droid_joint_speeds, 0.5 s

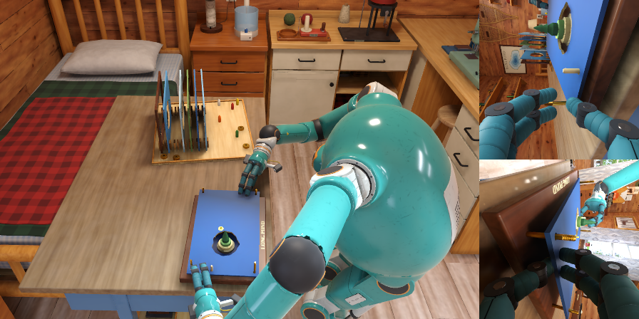R joints 54 32 -41 120 -104 48 151, 362 128 895, -4 94 -33, -6 32 94, 0, tips 0 -10 145, 12 7 146, -12 7 146. L joints 82 117 -127 100 38 75 25, 339 455 899, 63 -75 -17, -10 13 -99, 10, tips 0 17 146, 12 -10 146, -12 -10 145. Torso joints 414. Base. Camera -21 974 1765, 34 -71 -62, -90 -43 0

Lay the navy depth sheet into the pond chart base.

[-0.01, 0.04, 0.04, 0.01, 0.06, 0.01, -0.03, 0.93, 0.000, -0.035, 0.015, 0.000, 0.022, 0.006, 0.000, 0.026, 0.009, -0.05, 0.33, 0.48, 0.24, -0.22, -0.21, 0.35, 0.91, 0.000, 0.000, 0.000, 0.000, -0.006, 0.002, 0.000, -0.009, 0.002, -0.001, 0.000, 0.000, 0.000]
